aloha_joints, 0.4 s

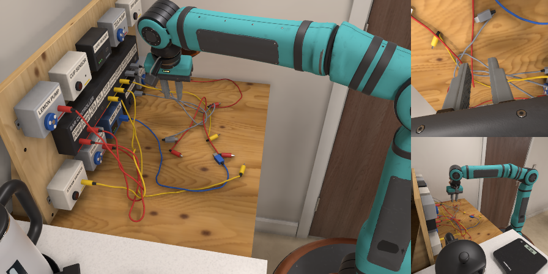R joints 40 -2 96 -13 81 71, 490 -424 169, -8 -23 -97, 94 -33 0, 23. Camera 555 428 738, -13 -75 -65, -98 18 -1
[0.696, -0.026, 1.674, -0.229, 1.408, 1.242, 0.21]

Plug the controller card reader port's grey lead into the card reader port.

[0.735, -0.009, 1.660, -0.140, 1.482, 1.495, 0.21]
